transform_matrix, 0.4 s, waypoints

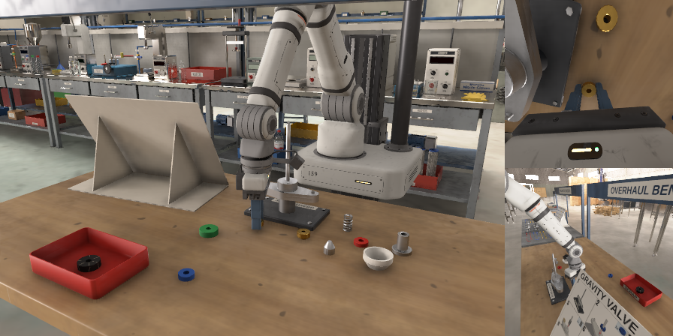R 557 -10 20, 0 0 -100, 92 39 0, 27. Base. Camera 1275 421 420, -81 -50 -31, -52 85 -1
matrix: -0.389 0.921 -0.002 0.557 0.921 0.389 -0.003 -0.010 -0.002 -0.003 -1.000 0.020; gripper: 0.027
base: 0.000 0.000 0.000

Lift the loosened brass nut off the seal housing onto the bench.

matrix: -0.389 0.921 -0.002 0.556 0.921 0.389 -0.003 -0.010 -0.002 -0.003 -1.000 0.017; gripper: 0.021
